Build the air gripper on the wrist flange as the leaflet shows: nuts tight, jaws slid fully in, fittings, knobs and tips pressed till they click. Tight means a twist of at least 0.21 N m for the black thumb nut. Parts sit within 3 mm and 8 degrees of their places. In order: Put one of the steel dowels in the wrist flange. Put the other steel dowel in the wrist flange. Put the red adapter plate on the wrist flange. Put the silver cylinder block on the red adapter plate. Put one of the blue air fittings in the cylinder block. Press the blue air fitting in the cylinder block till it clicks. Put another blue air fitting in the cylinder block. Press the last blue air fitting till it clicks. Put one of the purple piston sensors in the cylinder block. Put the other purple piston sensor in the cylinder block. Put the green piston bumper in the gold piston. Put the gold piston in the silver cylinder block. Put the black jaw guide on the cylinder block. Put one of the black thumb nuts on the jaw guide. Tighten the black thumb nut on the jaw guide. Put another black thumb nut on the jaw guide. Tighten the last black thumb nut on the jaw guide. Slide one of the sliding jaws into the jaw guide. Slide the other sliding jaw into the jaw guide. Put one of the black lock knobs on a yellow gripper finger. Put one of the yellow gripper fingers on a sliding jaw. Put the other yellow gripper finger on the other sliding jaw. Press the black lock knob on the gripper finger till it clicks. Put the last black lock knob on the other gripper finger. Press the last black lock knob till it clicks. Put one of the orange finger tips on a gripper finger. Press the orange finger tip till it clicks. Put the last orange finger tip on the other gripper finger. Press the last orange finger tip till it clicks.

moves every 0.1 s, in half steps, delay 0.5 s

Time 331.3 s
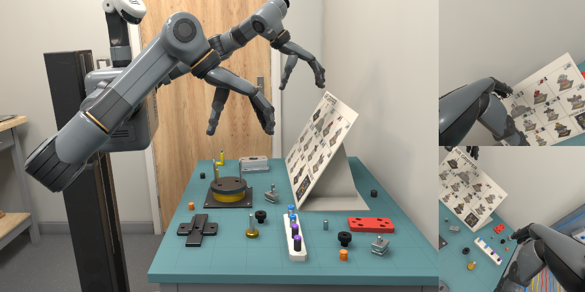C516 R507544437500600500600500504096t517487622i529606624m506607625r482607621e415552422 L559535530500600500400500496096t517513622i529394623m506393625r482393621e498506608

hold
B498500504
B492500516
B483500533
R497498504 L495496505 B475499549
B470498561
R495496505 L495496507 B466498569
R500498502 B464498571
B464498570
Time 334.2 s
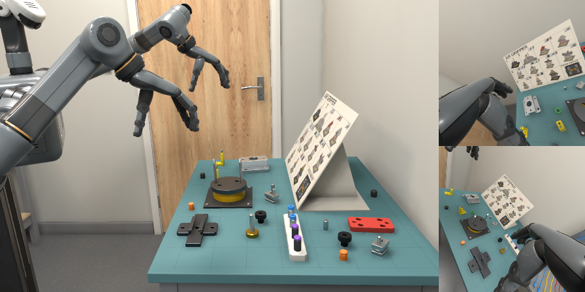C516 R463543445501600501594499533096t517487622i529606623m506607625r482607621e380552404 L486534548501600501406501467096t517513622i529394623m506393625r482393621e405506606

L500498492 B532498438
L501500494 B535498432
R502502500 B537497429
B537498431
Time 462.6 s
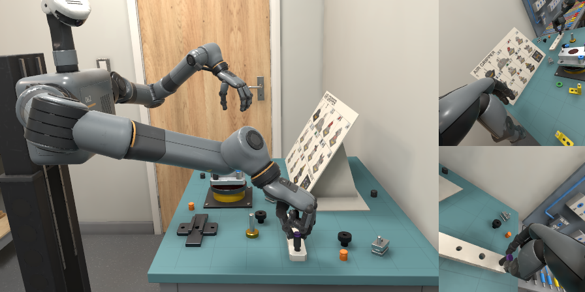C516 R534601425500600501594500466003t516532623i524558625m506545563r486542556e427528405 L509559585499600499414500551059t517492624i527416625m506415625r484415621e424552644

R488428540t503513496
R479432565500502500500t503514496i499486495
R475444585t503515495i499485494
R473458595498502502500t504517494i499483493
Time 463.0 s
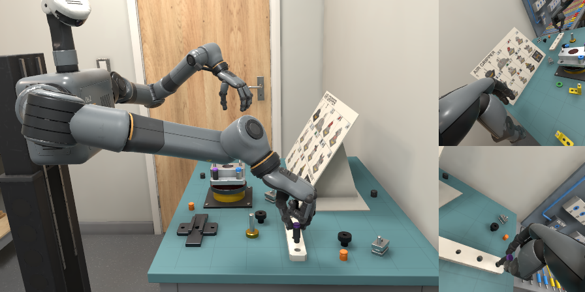C516 R534594426499600501594501466003t517532623i524558625m506545563r486542556e426524404 L509559585499600500414500551059t517492624i527416625m506415625r484415621e424552644

R472468600498504502500t504519494i498481492
R471474604t504519493
R471476604502502502500e534490523
R471478602502502502500e537484528
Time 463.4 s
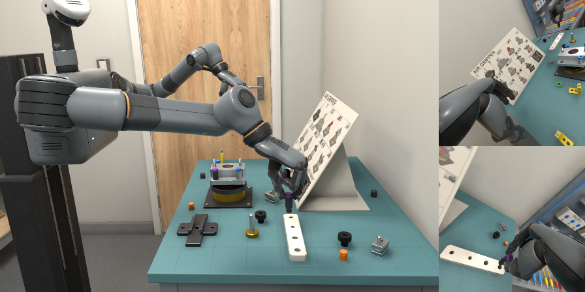C516 R530579438500600501594500465002t516533623i524558625m506545563r486542556e425519405 L509559585499600499414500551059t517492624i527416625m506415625r484415621e424552644

R469476602500504500500
R469478604
R471478604500502502500
R471478604500502502500
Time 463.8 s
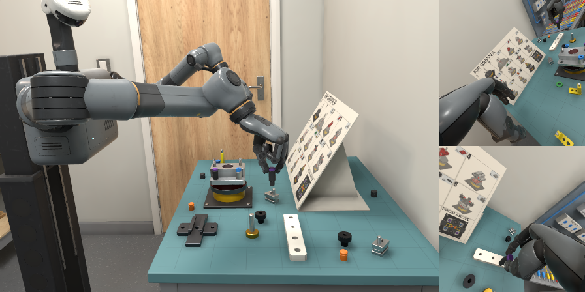C516 R524573460499600501593501463001t515533623i524558625m506545563r486542556e431517409 L509559585499600500414500551059t517492624i527416625m506415625r484415621e424552644

R469480604e549486559
R469486604500502500500
R472502598t506518494i498481491
R476526587500502502500
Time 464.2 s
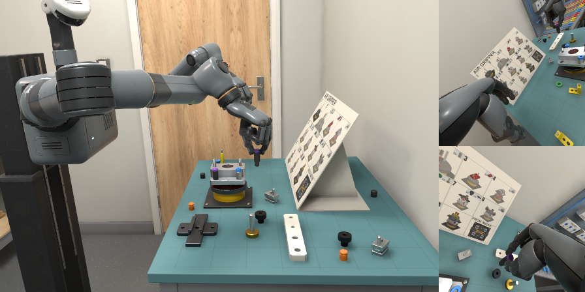C516 R517568482499600501592501461001t515534623i524558625m506545563r486543556e441516417 L509559585499600500414500551059t517492624i527416625m506415625r484415621e424552644

R483546564
R491556537
R495552513e510520512
R498540502e504512503
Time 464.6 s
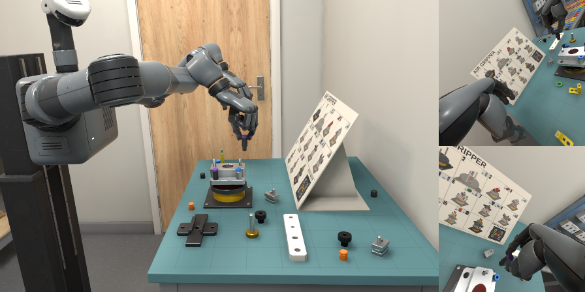C516 R511566504499600501591501460001t515534623i524558625m506545563r486542556e451514430 L509559585499600500414500551059t517492624i527416625m506415625r484415621e424552644

R498526500502500498500
R500512500
hold
hold
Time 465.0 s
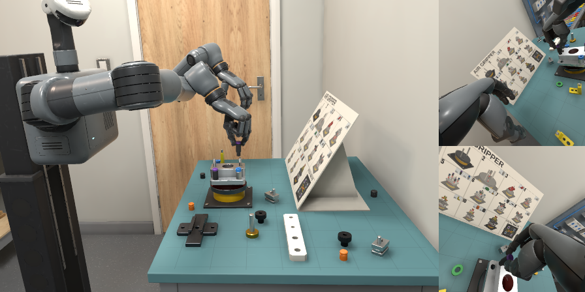C516 R508577514498600500591502459001t516533623i524557625m506545563r486542556e457519437 L509559585499600499414500551059t517492624i527416625m506415625r484415621e424552644

hold
R500500500498500500500
hold
R500502502498500498500
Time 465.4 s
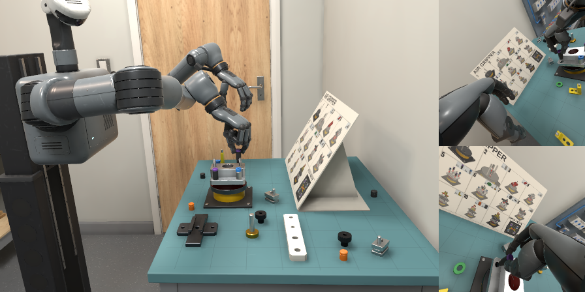C516 R508580514498600501591502459001t516533623i524557625m506545563r486542556e457520437 L509559585499600499414500551059t517492624i527416625m506415625r484415621e424552644

R500506500
R498510500
R498512498
R500510500
R500510500
